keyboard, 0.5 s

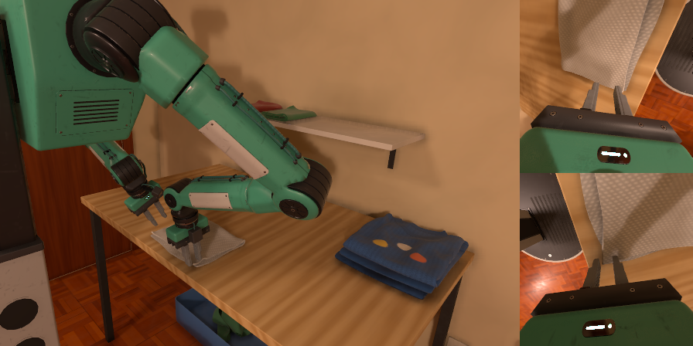R -169 555 869, 11 99 9, 69 -14 71, 24. L -314 517 1042, 31 89 34, -62 46 -64, 29. Base. Camera 584, 1 32 95, 100 -4 0

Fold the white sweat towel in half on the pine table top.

R> r36
